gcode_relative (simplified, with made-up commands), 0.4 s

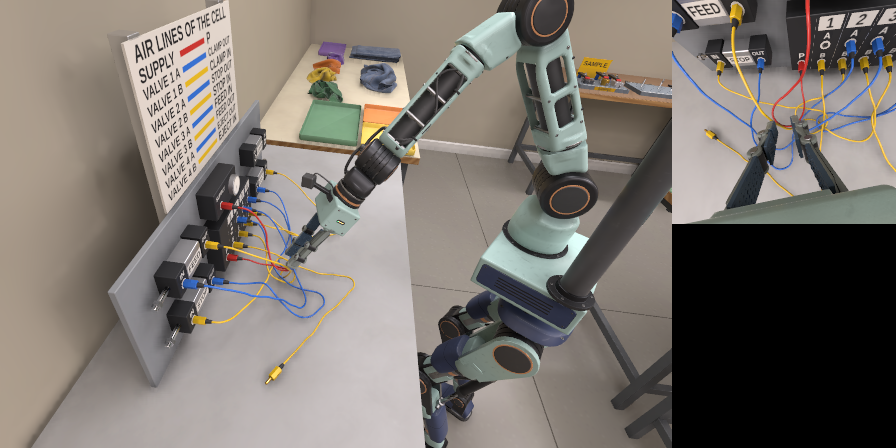R 417 426 124, 36 42 -84, 76 -65 0, 25. Base. Camera 3 850 692, 46 -63 -62, -76 -64 8

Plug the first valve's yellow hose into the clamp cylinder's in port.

G91 G1 X-90.8 Y31.5 Z-6.1 A-0.7 B0.3 C16.8 S25.3
